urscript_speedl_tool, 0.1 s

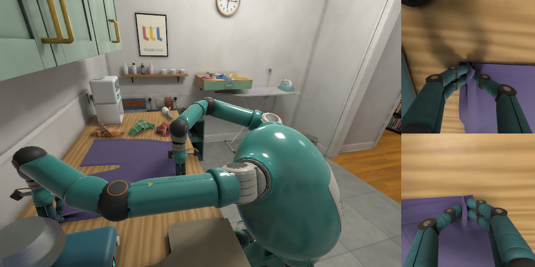R -78 534 644, 0 100 0, 25 0 -97, 8, tips 0 -20 146, 12 5 147, -12 5 148. L -464 535 419, 0 100 0, -25 0 97, 8, tips 0 16 146, 12 -8 147, -12 -9 147. Base. Camera 1433, 1 44 90, 100 -3 0

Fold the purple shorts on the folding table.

speedl(in_tool([0.000, 0.000, 0.000, 0.00, 0.00, 0.00]), a=5) # right
rq_move(255) # right
set_thumb([0.000, 0.030, -0.009]) # right
set_index([0.000, 0.009, -0.013]) # right
set_middle([0.000, 0.000, 0.000]) # right
speedl(in_tool([0.000, 0.000, 0.000, 0.00, 0.00, 0.00]), a=5) # left
rq_move(255) # left
set_thumb([0.000, 0.005, 0.010]) # left
set_index([0.000, 0.000, 0.000]) # left
set_middle([0.000, -0.019, 0.000]) # left
set_base([0.000, 0.000, 0.00])
